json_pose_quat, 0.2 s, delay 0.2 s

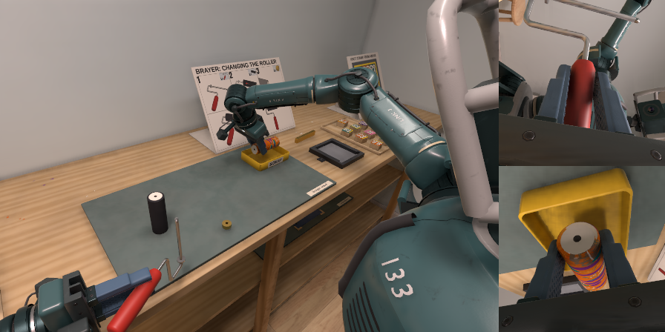R 550 -398 866, -13 -47 -87, 97 -26 0, 35. L 418 147 904, -41 -91 2, 3 1 100, 24. Base. Camera 160 285 1301, 44 -72 -54, -82 -56 7
{"right": {"position": [0.550, -0.398, 0.866], "rotation": [0.151, 0.769, 0.589, -0.200], "gripper": 0.035}, "left": {"position": [0.418, 0.147, 0.904], "rotation": [0.698, 0.684, -0.141, -0.159], "gripper": 0.024}, "base": [0.000, 0.000, 0.000]}

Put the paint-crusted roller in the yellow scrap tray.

{"right": {"position": [0.548, -0.408, 0.836], "rotation": [0.155, 0.769, 0.587, -0.201], "gripper": 0.023}, "left": {"gripper": 0.009}}
